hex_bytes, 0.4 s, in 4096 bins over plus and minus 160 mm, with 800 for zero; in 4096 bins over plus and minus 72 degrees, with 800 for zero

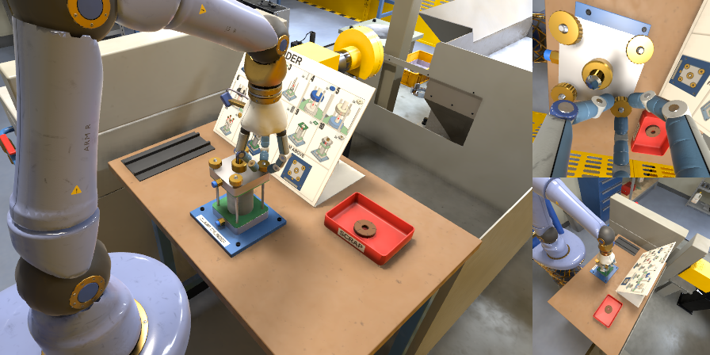R 7 482 632, 0 100 0, 91 0 42, 21, tips 0 -18 146, 16 9 146, -16 9 146. Base. Camera 646, 2 64 77, 100 -3 0

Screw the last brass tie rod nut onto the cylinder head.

800800800806801804CCD80076D82B8CA85D84A74F85C83D800800800
